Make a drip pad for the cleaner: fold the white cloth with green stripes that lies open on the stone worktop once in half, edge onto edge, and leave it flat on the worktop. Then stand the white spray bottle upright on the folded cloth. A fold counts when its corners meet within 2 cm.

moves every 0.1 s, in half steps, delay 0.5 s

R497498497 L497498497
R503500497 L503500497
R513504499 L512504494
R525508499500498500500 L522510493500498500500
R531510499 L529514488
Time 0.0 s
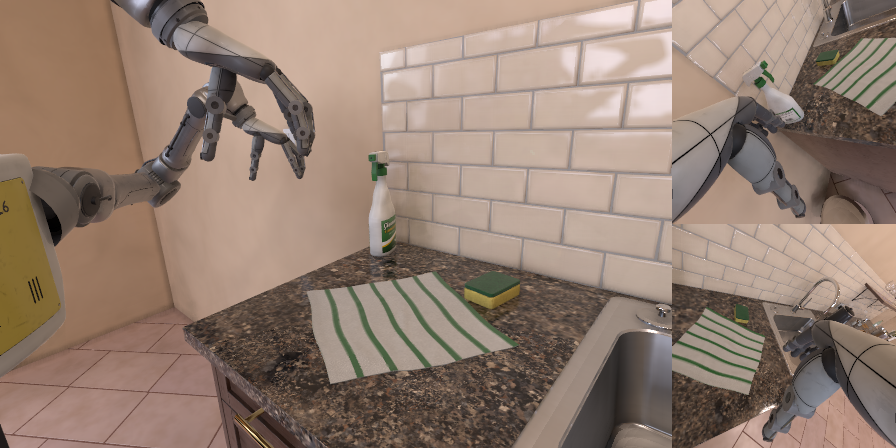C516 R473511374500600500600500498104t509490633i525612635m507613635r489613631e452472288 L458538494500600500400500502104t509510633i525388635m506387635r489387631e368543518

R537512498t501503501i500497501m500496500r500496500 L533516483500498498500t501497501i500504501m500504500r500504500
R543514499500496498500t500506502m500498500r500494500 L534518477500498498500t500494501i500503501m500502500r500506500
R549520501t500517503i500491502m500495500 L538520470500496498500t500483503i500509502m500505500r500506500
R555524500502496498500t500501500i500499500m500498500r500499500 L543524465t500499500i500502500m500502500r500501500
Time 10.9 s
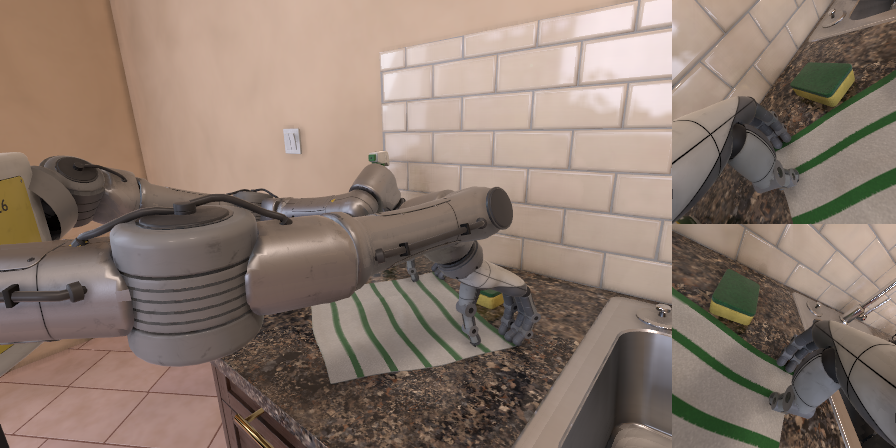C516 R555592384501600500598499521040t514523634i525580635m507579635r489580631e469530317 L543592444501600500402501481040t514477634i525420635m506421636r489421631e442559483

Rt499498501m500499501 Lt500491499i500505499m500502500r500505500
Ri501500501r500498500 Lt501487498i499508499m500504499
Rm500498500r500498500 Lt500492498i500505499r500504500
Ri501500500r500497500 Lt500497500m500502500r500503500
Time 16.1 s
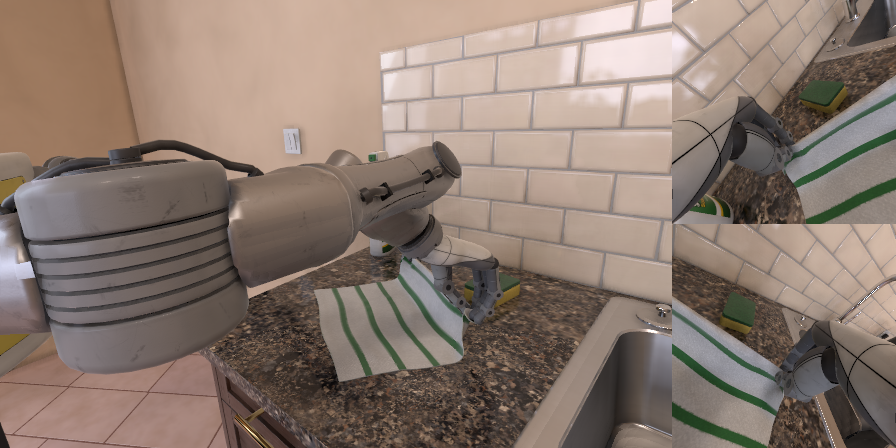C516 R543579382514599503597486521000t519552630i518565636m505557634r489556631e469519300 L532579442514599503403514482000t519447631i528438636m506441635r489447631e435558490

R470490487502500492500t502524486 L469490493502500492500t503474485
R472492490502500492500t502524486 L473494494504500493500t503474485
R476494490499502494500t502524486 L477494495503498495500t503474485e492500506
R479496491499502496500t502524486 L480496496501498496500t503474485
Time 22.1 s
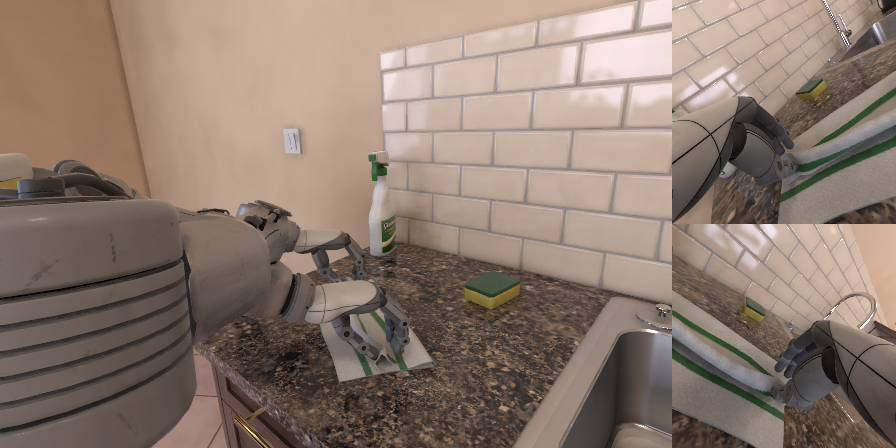C516 R510588376541591508589458519019t516533635i525568635m506568635r489569631e467521285 L501588436542590508411543483016t516466634i525434635m507434635r489433631e411573499

Lt499507500
R498498498
hold
Rt500500501 Lt500499500i500501500m500501500r500502500
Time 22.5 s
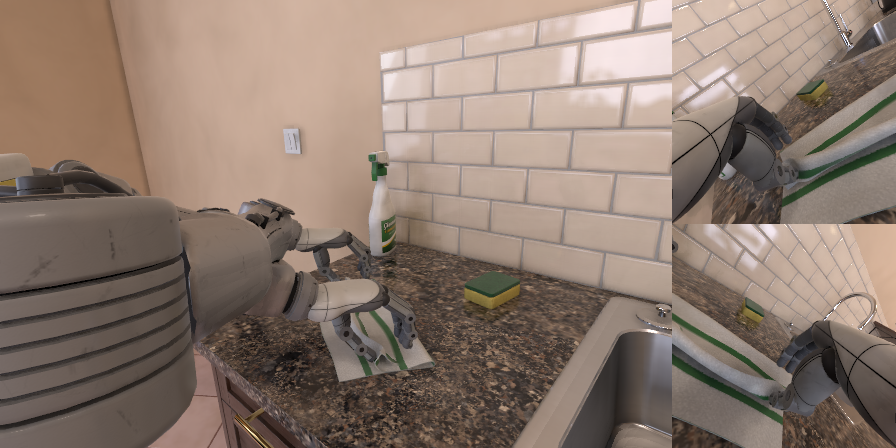C516 R511587376541591508589458519041t514523635i525580635m506580635r489580631e467520285 L502587436542591508411542483037t514476634i525422635m507422635r489422631e411573499

R496494499500502500500t499497500i500503500m500503500r500503500 L497496497t500502500i500498500m500498500r500498500
R496490499501504504500t500500501i500501500m500501500r500501500 L493492496499500504500t500499500i500499500m500499500r500499500
R492490498500502508500t500497500i500503500m500503500r500503500 L489492495498498508500t500503500i500497500m500497500r500497500
R490492498498500510500t500501500i500501500m500501500r500501500 L487494495498500510500t500501500i499500500m500499500r499500500
R489496495497500512500t499497500i500504500m500503500r500504500 L487496495497500512500t499504500i500497500m500497500r500497500
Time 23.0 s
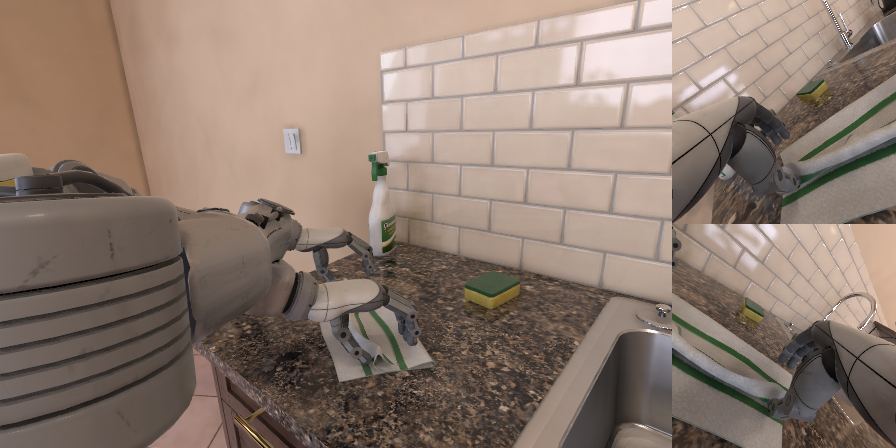C516 R511587376541591508589458519054t513515634i525586635m506586635r489586631e467520285 L502587436542590508411543483054t513484634i525414635m507414635r489413631e411573499

R489498495497500514500t500499500i500501500r500501500 L486498497497500514500t500501500i500499500m500499500r500499500
R488500497496500518500t499496500i500503500m500503500r500503500 L486500497498500518500t499503500i500497500m500497500r500497500
R486502499498500520500t500499500i499500500m500501500r499500500 L485500493498500520500t500501500i500500501m500499500r500499500
R485502501498500520500t499496500i500503500m500503500r500503500 L486500491496500520500t499504500i500497500m500497500r500497500
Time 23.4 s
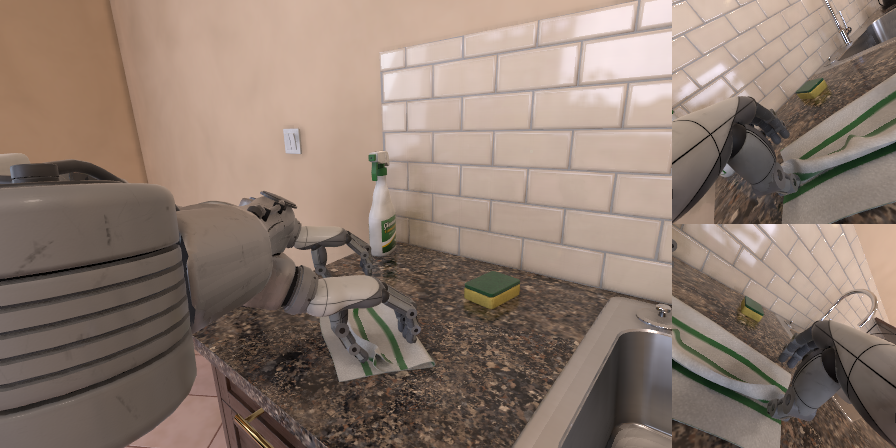C516 R510586376538592507590461518058t512514634i525588635m507588635r489589631e467519285 L500586435538592508410539482056t513485634i525413635m507412635r489412631e412572499

R487502501496500520500t499494500i500506500m500506500r500506500e501506504 L486500489495500521500t499506500i500494500m500494500r500494500
R488500506495500521500t499491500i500509500m500509500r500509500 L490498490497500522500t499509500i500491500m499491500r500491500e526480496
R493498505497500522500t498490500i500511500m500510500r500511500 L494496490497500522500t498510499i500489500m499490500r500489500
R499494506497500522500t498489499i500511500m500511500r500511500 L498492491495500521500t498511499i500489500m500489500r500489500
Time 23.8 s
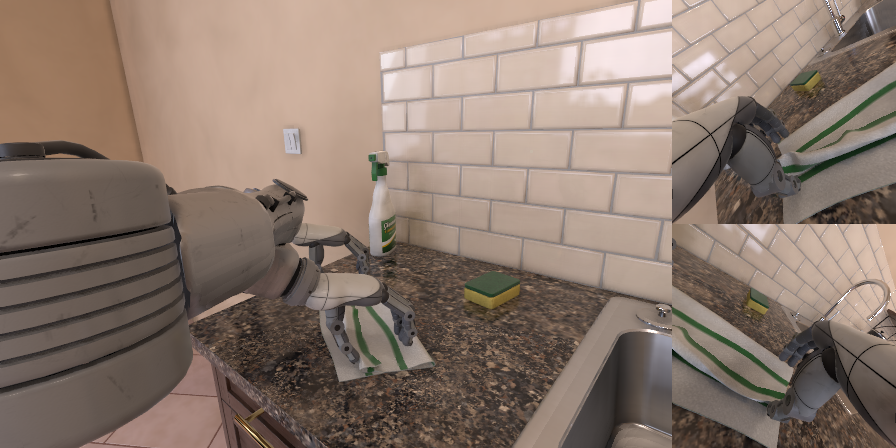C516 R508586376527596505594472519064t512511634i525591635m507591635r489591631e467517285 L497587435528596506406528482061t512487634i525410635m507410635r489410631e414570500

R499492504496500520500t499492499i500508500m500508500r500508500 L498492491496500520500t498510500i500491500m500490500r500491500
R499492504496500518500m500505500 L498492491496500518500m500494500
R499494504496500518500r500502500 L500494492496500518500
R500496502498500516500t500499500 L499494494496500516500r500499500
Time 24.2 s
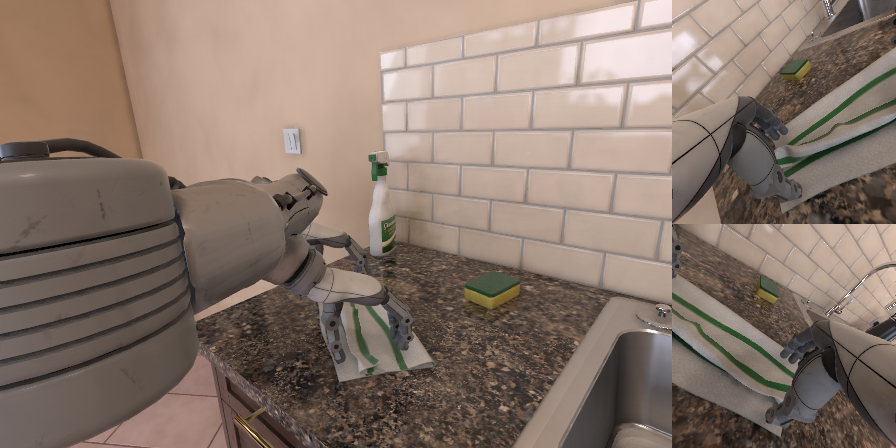C516 R505587377512599502597487519079t511504634i525598636m507599635r488599631e467517286 L495587433513599503403513481076t511495634i525403636m506402635r489402631e418567499

R500496502499500514500 L499494494499500514500
R498496502498500510500 L497494495500500510500
R498496502498500508500 L499494496498500508500
hold
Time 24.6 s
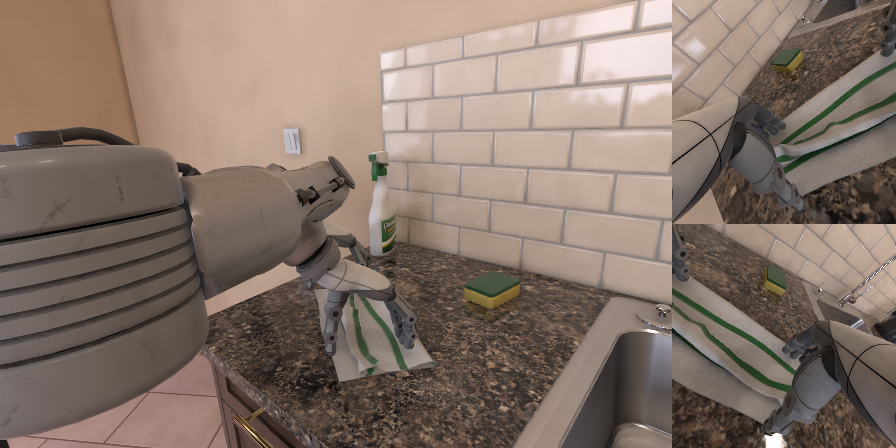C516 R505586378498600499598502519098t509494633i525608636m507608636r488609632e468516288 L494586431498600499402498481099t509507634i525392636m506392635r488391631e423564497

R498498500500500502500 L498496498500500502500
hold
hold
hold
